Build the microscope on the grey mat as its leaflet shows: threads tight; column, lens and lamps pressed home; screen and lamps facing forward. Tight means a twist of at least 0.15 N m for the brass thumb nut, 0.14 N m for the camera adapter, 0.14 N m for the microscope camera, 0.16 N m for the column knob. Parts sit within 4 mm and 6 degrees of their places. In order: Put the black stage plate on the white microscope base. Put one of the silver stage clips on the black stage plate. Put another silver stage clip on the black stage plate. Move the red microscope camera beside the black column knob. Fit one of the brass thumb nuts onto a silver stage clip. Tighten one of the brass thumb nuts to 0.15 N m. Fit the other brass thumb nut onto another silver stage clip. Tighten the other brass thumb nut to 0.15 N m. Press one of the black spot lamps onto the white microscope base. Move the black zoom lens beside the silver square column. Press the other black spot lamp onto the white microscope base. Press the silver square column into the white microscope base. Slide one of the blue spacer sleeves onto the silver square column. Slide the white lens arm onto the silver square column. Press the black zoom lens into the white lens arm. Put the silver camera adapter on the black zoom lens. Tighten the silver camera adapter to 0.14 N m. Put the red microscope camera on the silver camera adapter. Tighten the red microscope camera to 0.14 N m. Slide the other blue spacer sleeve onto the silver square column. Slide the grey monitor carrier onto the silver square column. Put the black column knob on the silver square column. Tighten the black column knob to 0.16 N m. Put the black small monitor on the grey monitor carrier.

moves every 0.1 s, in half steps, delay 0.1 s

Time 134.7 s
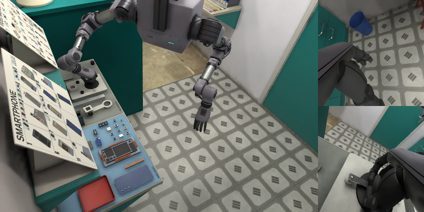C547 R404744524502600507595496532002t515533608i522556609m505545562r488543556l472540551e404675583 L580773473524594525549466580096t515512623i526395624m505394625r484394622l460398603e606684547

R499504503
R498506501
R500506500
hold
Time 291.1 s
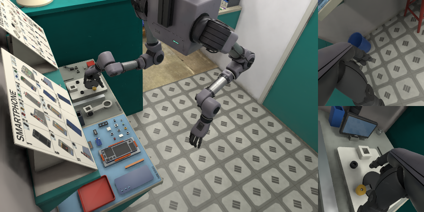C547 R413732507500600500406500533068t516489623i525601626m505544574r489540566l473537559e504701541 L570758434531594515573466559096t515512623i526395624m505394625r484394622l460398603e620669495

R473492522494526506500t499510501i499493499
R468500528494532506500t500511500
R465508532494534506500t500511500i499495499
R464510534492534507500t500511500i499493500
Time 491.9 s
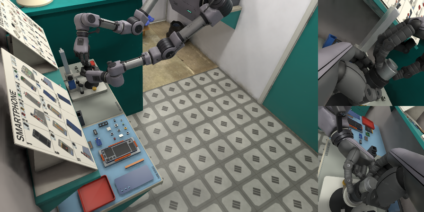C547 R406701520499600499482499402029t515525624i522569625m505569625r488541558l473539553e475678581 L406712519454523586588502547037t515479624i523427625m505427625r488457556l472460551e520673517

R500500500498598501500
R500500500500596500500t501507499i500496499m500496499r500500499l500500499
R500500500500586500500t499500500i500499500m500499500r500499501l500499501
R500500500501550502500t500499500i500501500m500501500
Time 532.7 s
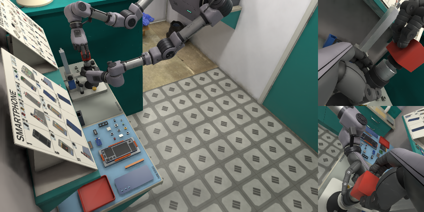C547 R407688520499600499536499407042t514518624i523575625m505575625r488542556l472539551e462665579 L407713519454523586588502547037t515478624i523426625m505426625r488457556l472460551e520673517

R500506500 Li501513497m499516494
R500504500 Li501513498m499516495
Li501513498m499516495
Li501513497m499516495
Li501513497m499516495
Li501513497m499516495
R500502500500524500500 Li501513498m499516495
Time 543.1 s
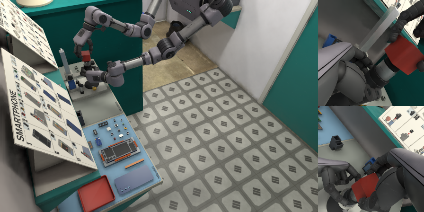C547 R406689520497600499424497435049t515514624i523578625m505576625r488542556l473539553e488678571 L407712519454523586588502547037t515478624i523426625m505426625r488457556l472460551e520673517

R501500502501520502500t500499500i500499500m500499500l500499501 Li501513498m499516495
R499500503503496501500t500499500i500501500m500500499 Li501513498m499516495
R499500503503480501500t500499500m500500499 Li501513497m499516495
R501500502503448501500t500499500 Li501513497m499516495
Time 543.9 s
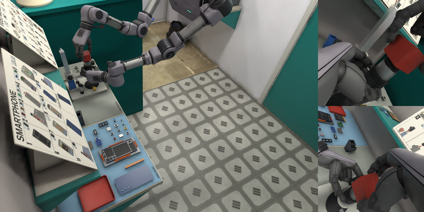C547 R406689521496600500479499402064t516506624i524586626m505584625r489541560l473538555e475676578 L407713519454523586588502547037t515478624i523426625m505426625r488457556l472460551e520673517

R500498500503396498500t498491499i501507500m500509500r500499505l500500504 Li501513497m499516494
R500498500502396499500t500497500m500504500r500500504 Li501513498m499516495
R498498501502398499500t500503500i500497500m500498500 Li501513497m499516495
R501496502501416497500t501507501i500495500m500495500 Li501513497m499516495
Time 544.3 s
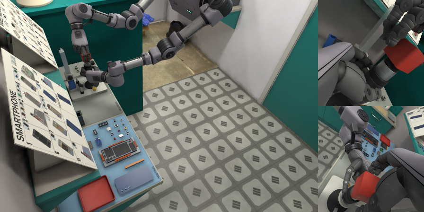C547 R406690521496600500553502415078t515499624i525592625m505592625r489540565l473538559e460660577 L407713519454523586588502547037t515478624i523426625m505426625r488457556l472460551e520673517

R501496502499442498500t500507500m500495500 Li501513497m499516495
R500500500500454500500t500506500i499494500m500495500 Li501513498m499516495
R499500498503458501500t500505500m500495500 Li501513498m499516495
R500498500503464501500t500505500i500495500m500495500 Li501513498m499516495
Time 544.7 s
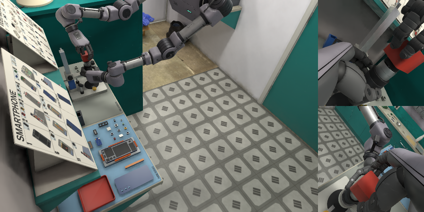C547 R406689521497600500581503442064t515507624i524585625m505586625r489540566l473538559e454643572 L407713519454523586588502547037t515478624i523426625m505426625r488457556l472460551e520673517

R501498502500480500500t500505500i500495500m500495500 Li501513497m499516495
R501500502500496500500t500505500i500499500m500495500 Li501513497m499516495
Rt500504500m500495500 Li501513497m499516495
Rt500499500m500495500 Li501513497m499516495
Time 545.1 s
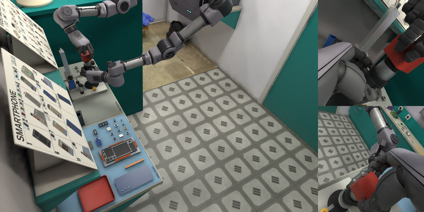C547 R406689521497600499586503449056t515511624i524585625m505580625r489540566l473538559e453637570 L407713519454523586588502547037t515478624i523426625m505426625r488457556l472460551e520673517

R500500500m500495500 Li501513497m499516495
Rm500495500 Li501513497m499516495
Rm500495500 Li501513497m499516494
R499500498500508500500t500503500m500499500 Li501513497m499516494
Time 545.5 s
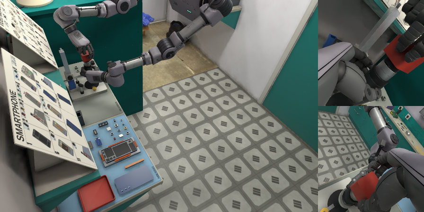C547 R406689521497600499586503449055t515510624i524585625m505575625r489540566l473538559e453637570 L407713519454523586588502547037t515478624i523426625m505426625r488457556l472460551e520673517

R499500498500526500500t501515499i499493500m500494498r500500498l500500499 Li501513498m499516495
R501502502498542501500t502527496i499487499m500489496r500500497l500500497 Li501513497m499516495
R501502502497548499500t502531493i499484498m500486495 Li501513497m499516495
R501500502497552499500m500485495r500500497 Li501513497m499516495
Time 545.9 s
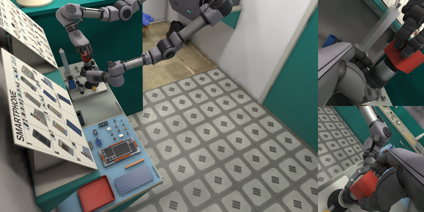C547 R406689521496600500569502428047t514516624i524580625m505574625r489540563l473538557e457653575 L407713519454523586588502547037t515478624i523426625m505426625r488457556l472460551e520673517

R500500500497570499500t504531493i499484498m500482495r500500497l500500498 Li501513498m499516495
R502502499497594499500l500500498 Li501513498m499516495
R502502499497602499500r500500497l500500498 Li501513498m499516495
R502502499496604500500t505531492m500482494l500501498 Li501513497m499516495
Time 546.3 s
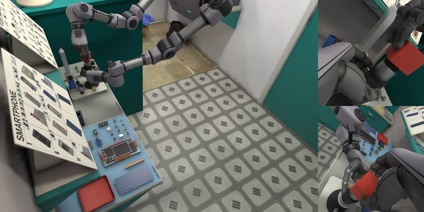C547 R406689521497600500511500401046t513516624i523580625m505573625r489540560l473538555e468671579 L407713519454523586588502547037t515478624i523426625m505426625r488457556l472460551e520673517

R500502500496606500500 Li501513497m499516495
R500502500497606499500r500501498l500501498 Li501513497m499516495
R502502499497606499500 Li501513497m499516495
R502502499498596501500t504525494i499488498m500485495 Li501513497m499516495
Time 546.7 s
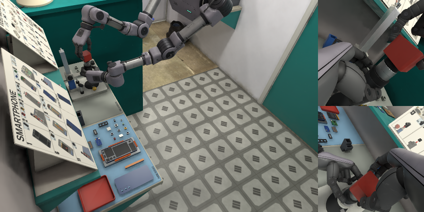C547 R406689521498600499437498423046t514516624i523580625m505574625r488541558l473539552e484678573 L407713519454523586588502547037t515479624i523426625m505426625r488457556l472460551e520673517

R502502499498560501500t501510499i500495500m500494499r500499500 Li501513497m499516495
Rt500499500i500500499m500499500r500499501l500500501 Li501513497m499516494
R502502499501496502500i500501500m500501500 Li501513498m499516495
R502502499503482501500t500499500r500500501 Li501513498m499516495
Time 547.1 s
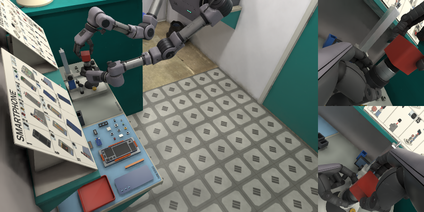C547 R406689520497600499419497441049t514514624i524582625m505575626r488540558l473539553e489678570 L407713519454523586588502547037t515478624i523426625m505426625r488457556l472460551e520673517

R502502499503450501500m500500499 Li501513498m499516495
R500500500503418501500t500497500i500502500m500502500 Li501513497m499516495
R501500502503402501500t500494500i501506500m500507500r500500502l500499502 Li501513497m499516495
R501500502503398501500t501492500i501510500m500513500r500499505l500499504 Li501513497m499516495
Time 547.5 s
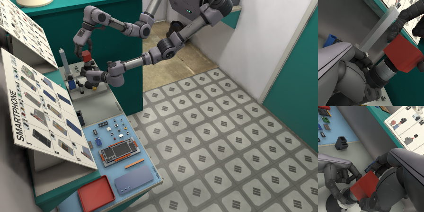C547 R406689520496600500460498408055t514512624i524585625m505578626r488541559l473539554e479677576 L407713519454523586588502547037t515478624i523426625m505426625r488457556l472460551e520673517

R500500500503396498500t501491500i501513499m500513499r500499506l500499504 Li501513497m499516495
R498498501503396498500t501492500i501510500m500510500r500500505l500500504 Li501513497m499516494
R498498501502398499500t500494500i500504500m500505500 Li501513497m499516494
R498498501502402499500t500503500i500496500m500498500r500500502l500500502 Li501513497m499516494
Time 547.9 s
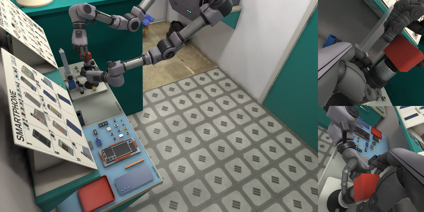C547 R407690521496600500537501407078t515502624i525598625m505592625r489540565l473538559e463665578 L407713519454523586588502547037t515478624i523426625m505426625r488457556l472460551e520673517

R498498501502420499500t500506500m500495500r500500501 Li501513497m499516495
R500496500500442500500t500505500i499495500 Li501513497m499516495
R502500499502456499500t500505500i499494500m500495500 Li501513498m499516495
R499500498502458499500t500505500i499494500m500495500 Li501513498m499516495
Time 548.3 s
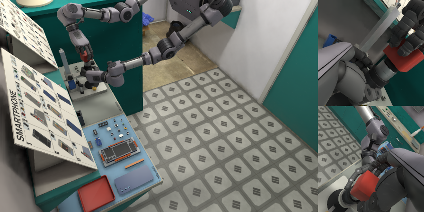C547 R406690521497600499576502436067t515507624i524591625m505587625r489540566l473538559e455648573 L407713519454523586588502547037t515478624i523426625m505426625r488457556l472460551e520673517

R500498500501464502500i499494500m500495500 Li501513498m499516495
Rt500504500i499494500m500495500 Li501513497m499516495
Rt500504500i499494500m500495500 Li501513497m499516495
Rt500504500i499494500m500495500 Li501513497m499516495
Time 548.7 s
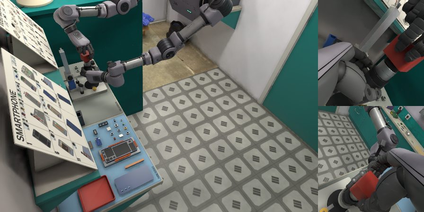C547 R406689521496600499586503449054t515513624i524583625m505580625r489540566l473538559e454638571 L407713519454523586588502547037t515478624i523426625m505426625r488457556l472460551e520673517

Rt500504500i499495500m500495500 Li501513497m499516494
Rt500504500i500499500m500495500 Li501513497m499516494
Rt500499500m500495500 Li501513497m499516495
R500500500500506500500m500495500 Li501513497m499516495
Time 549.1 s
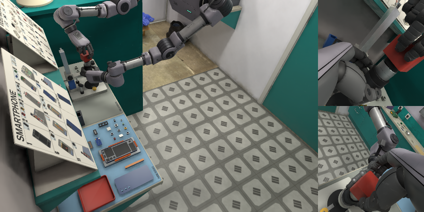C547 R406689521496600499586503448049t515515624i524581625m505575626r489540566l473538559e454638571 L407713519454523586588502547037t515478624i523426625m505426625r488457556l472460551e520673517

R500500500499524498500t500508499i500495500m500496499r500500499 Li501513497m499516495
R498502501499542498500t501521497i499489499m500491497r500500497l500500497 Li501513498m499516495
R499502503499548498500t502532493i499485498m500486495 Li501513498m499516495
R500500500498550501500t503530492i499485497m500484494r500500497 Li501513498m499516495
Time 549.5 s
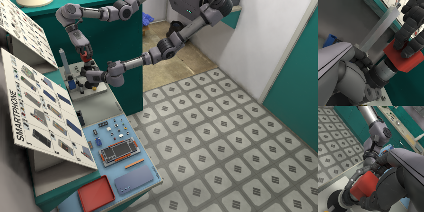C547 R406689521497600500570502428044t514517624i523578625m505575626r489540564l473538557e457652575 L407713519454523586588502547037t515478624i523426625m505426625r488457556l472460551e520673517

R500500500498568501500t504531491i499483497m500481494r500500497l500500498 Li501513497m499516495
R500502500497592499500l500500498 Li501513497m499517494
R500500500495604499500r500500497l500500498 Li501513497m499517494
R502500499496606500500m500482494r500501497l500500498 Lt504471491i501513497m499517494
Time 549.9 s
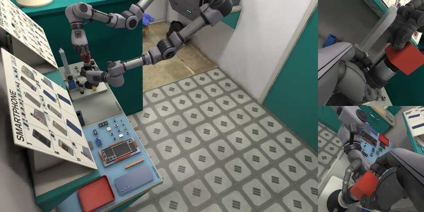C547 R406689521497600499513500401043t514518624i523577625m505574626r489540561l473538555e467670579 L407713519454523586588502547037t515478624i523426625m505426625r488457556l472460551e520673517

R500502500497604499500 Li501513497m499517494
R500502500497606499500r500501497l500501498 Li501513497m499516494
R500500500498606501500 Li501513497m499516494
R502502499498600501500t504527494i499486498m500484495 Li501513498m499516495
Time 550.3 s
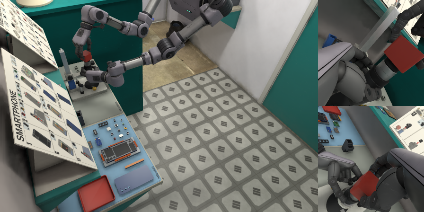C547 R406689521497600499438497421043t514518624i523577625m505574626r488541557l473539553e484678574 L407713519454523586588502547037t515478624i523426625m505426625r488457556l472460551e520673517

R501500497498564501500t501511498i500494499m500493498r500500501 Li501513497m499516495
R501500497501522502500t499500500i500501500m500500501l500499501 Li501513497m499516495
R498500501503498501500t500499500m500501500 Li501513497m499516495
R500500500503484501500i500501500 Li501513498m499516495
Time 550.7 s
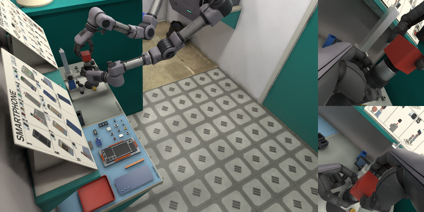C547 R406689521497600499419497441047t514516624i523579625m505576626r488541558l473538553e489678570 L407713519454523586588503547037t515479624i523426625m505426625r488457556l472460551e520673517

R500502500503454501500t500499500m500500499 Li501513498m499516495
R500502500503420501500t500498500i500501500m500502500 Li501513498m499516495
R500500500503402501500t500494500i500505500m500507500r500499502l500500501 Li501513497m499516494
R500500500503398501500t500491500i501510500m500510500r500499505l500500504 Li501513497m499516495
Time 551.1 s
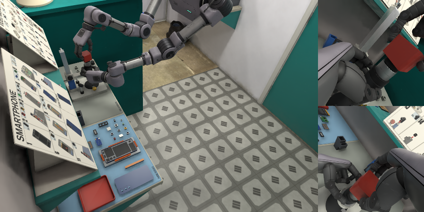C547 R406690520496600500459498409052t514513624i524582625m505578626r488541558l473538554e480677576 L407713519454523586588503547037t515479624i523426625m505426625r488457556l472460551e521673517

R500498500503396498500t500490500i501514500m500511500r500499506l500500505 Li501513497m499516495
R501498502503394498500t501491500i501515499m500510499r500500505 Li501513497m499516495
R498498501502396499500t501494500i501507500r500500503l500500502 Li501513497m499516495
R498500501502400499500t500503500i500499500m500498500r500500502l500500501 Lt503470491i501513498m499516495
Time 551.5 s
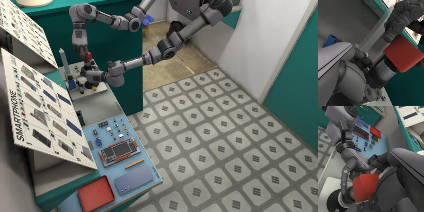C547 R407690521496600500534501406078t515502624i525598625m505591625r489540565l473538558e463666578 L407713519454523586588502547037t515478624i523426625m505426625r488457556l472460551e521673517

R498498501502416499500t500506500i499493500m500495500l500500501 Li501513498m499516495
R500496500502442499500r500500501 Li501513498m499516495
R502498499502454499500t500505500i499495500m500495500 Li501513497m499516495
R499500498502458499500t500504500i499494500m500495500 Li501513497m499516494
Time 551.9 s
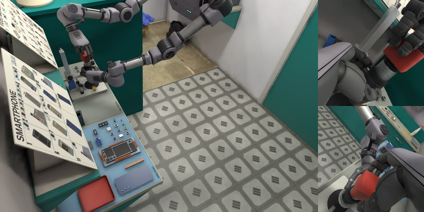C547 R406689521497600499576502435065t515508624i525591625m505586625r489540566l473538559e456648573 L407713519454523586588502547037t515478624i523426625m505426625r488457556l472460551e520673517

R500500500500464500500t500504500i499494500m500495500 Li501513497m499516494
R501498502500480500500t500504500i499494500m500495500 Li501513497m499516494
R501500502t500504500i499494500m500495500 Li501513497m499516495
R500500500501502502500t500504500i499494500m500495500 Li501513497m499516495
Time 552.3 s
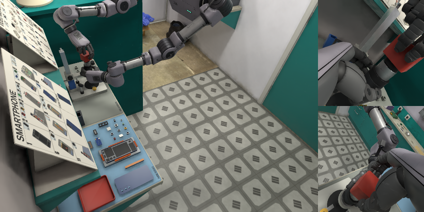C547 R406689521497600499586502449054t515513624i524584625m505579625r489540566l473538559e453636570 L407713519454523586588502547037t515479624i523426625m505426625r488457556l472460551e520673517

Rt500504500i499495500m500495500 Li501513497m499516495
Rt500504500i500495500m500495500 Li501513498m499516495
Rt500504500i500495500m500498500 Li501513497m499516494
R500500500500504500500t500505499i500498500m500497499 Li501513497m499516494
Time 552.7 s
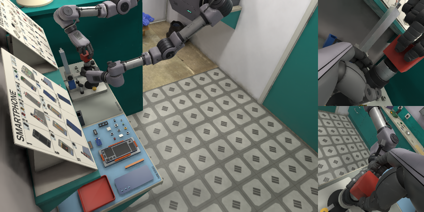C547 R406689521496600499585503448047t515516625i523579625m505575626r489540566l473538559e454638571 L407713519454523586588502547037t515478624i523426625m505426625r488457556l472460551e520673517

R500500500500522500500t501517497i499493499m500492497r500500498l500500498 Li501513497m499516495
R498500501499540498500t502529493i499487498m500486495r500500497 Li501513498m499516495
R500500500497548499500t503531492i499485497m500485495l500500497 Li501513498m499516495
R500500500497548499500t503531491i499484497m500483495r500500497 Li501513497m499516494
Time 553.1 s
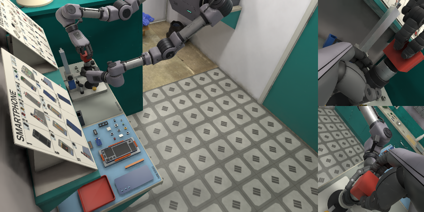C547 R406689521497600500570502429043t514518624i523578625m505575625r489540563l473538557e457652574 L407713519454523586588502547037t515478624i523426625m505426625r488457556l472460551e520673517

R500500500497566499500i499484497r500500497l500500498 Li501513497m499516494
R500500500497588499500l500500498 Li501513497m499517494
R502500499497600499500r500500497l500500498 Li501513497m499516495
R502500499496608500500 Li501513497m499516495
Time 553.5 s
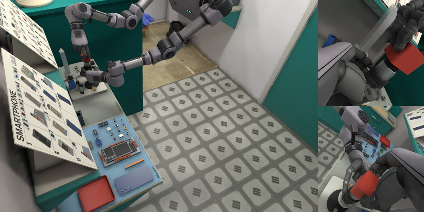C547 R407689521497600500516500401043t514519624i523577625m505575625r489540560l473538555e467670579 L407713519454523586588502547037t515478624i523426625m505426625r488457556l472460551e520673517

R499500498496608500500r500501497l500501498 Li501513497m499516494
R500500500497606499500 Li501513497m499516494
R500500500497604499500 Li501513497m499517494
R499500498498602501500t504528493i499485498m500484495r500501499l500501498 Li501513498m499516495
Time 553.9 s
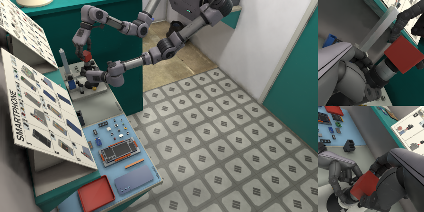C547 R406689521498600499439497421043t514519624i523577625m505575625r488541557l473539553e484678574 L407713519454523586588502547037t515478624i523426625m505426625r488457556l472460551e520673517

R501500497501566502500t502513498i499493499m500493498l500500499 Li501513498m499516495
R501500497501526502500t500499500i500501500m500500501r500500501l500500501 Li501513498m499516495
R498500501501500502500m500501500r500499501 Li501513497m499516494
R500500500501486502500i500501500 Li501513497m499516495
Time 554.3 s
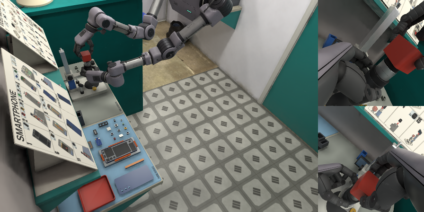C547 R406689521497600499419497441046t515517624i523579625m505576626r488541558l473539553e490678570 L407713519454523586588502547037t515478624i523426625m505426625r488457556l472460551e520673517

R500502500503458501500t499500500m500501499 Li501513497m499516495
R500502500504422500500t499499500i500501500m500502500 Li501513497m499516495
R498500501504402500500t500494500i500505500m500506500r500500501l500499501 Li501513497m499517494
R501500502502396499500t500489500i501510500m500508500r500499504l500499503 Li501513497m499516494
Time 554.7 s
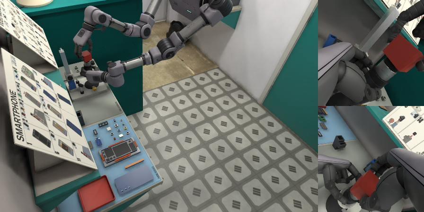C547 R406690520496600500458499409051t514515624i524582625m505579626r488541558l473539554e480677576 L407713519454523586588502547037t515478624i523426625m505426625r488457556l472460551e520673517

R501498502502398499500t501487500i501514500m500510500r500499506l500499504 Li501513497m499516494
R500498500502398499500t501489500i502516499m500510500r500499506l500499504 Li501513498m499516495
R498498501502396499500t501494500i501508500r500500504l500500503 Li501513498m499516495
R498498501502398499500t500502500i500499500m500499500r500500503l500500502 Li501513498m499516495
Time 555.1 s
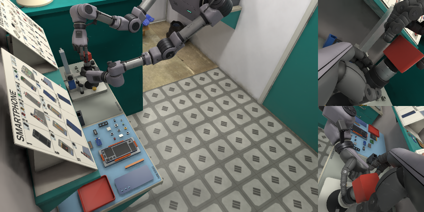C547 R406690521496600500533501405079t515501624i525599625m505591626r489540565l473537558e464666579 L407713519454523586588502547037t515478624i523426625m505426625r488457556l472460551e520673517

R500498500502416499500t500506500i499493501m500495500 Li501513497m499516495
R500498500502442499500 Li501513497m499516495
R500498500502454499500t500505500i500495500m500495500 Li501513497m499516495
R500498500502458499500t500505500m500495500 Li501513497m499516495
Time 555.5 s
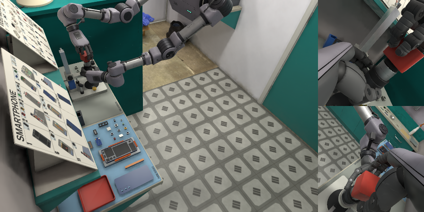C547 R406690521497600499575502434067t515507624i525592626m505586626r489540566l473538559e456649574 L407713519454523586588502547037t515478624i523426625m505426625r488457556l472460551e520673517

R500498500501460502500i500497500m500495500 Li501513497m499516494
R500500500501476502500t500504500i500496500m500495500 Li501513497m499516494
R500500500t500504500i500496500m500495500 Li501513498m499516495
Rt500504500i500496500m500495500 Li501513498m499516495
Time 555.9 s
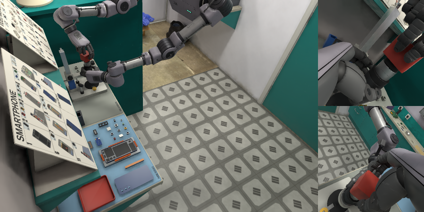C547 R406689521496600499586503449057t515512624i524587626m505579626r489540566l473538559e453637570 L407713519454523586588502547037t515478624i523426625m505426625r488457556l472460551e520673517

Rt500504500i500496500m500495500 Li501513498m499516495
Rt500504500i500496500m500494500 Li501513497m499516495
Rt500504500i500496500m500499500 Li501513497m499516495
Ri500495500 Li501513497m499516495
R500500500500504500500t500499500i500495500 Li501513497m499516495
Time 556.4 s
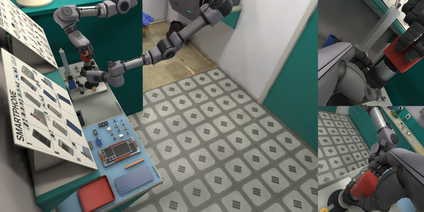C547 R406689521496600499586503449048t515516624i524582626m505576626r489540566l473538559e453637570 L407713519454523586588502547037t515478624i523426625m505426625r488457556l472460551e520673517

R500500500500520500500i500495500 Li501513497m499516494
R500500500499538498500i500495500 Li501513497m499516494
R501502502497546499500i499495500 Lt504470491i501513498m499516495
R501502502497548499500i499494500 Li501513498m499516495
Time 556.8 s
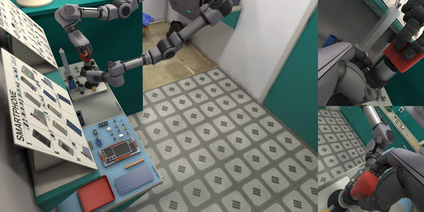C547 R406689521497600500574502433047t515515624i523576626m505577626r489540566l473538559e457651574 L407713519454523586588502547037t515478624i523426625m505426625r488457556l472460551e520673517

R500502500497562499500t500507499i500497499m500496498r500500499 Li501513498m499516495
R497502499497584499500t501519497i499492498m500490497r500500497l500500498 Li501513497m499517495
R498502501497600499500t502530493i499486497m500485496 Li501513497m499516495
R500500500497608499500t502531492i499484496m500484495r500500497l500500497 Li501513497m499517495
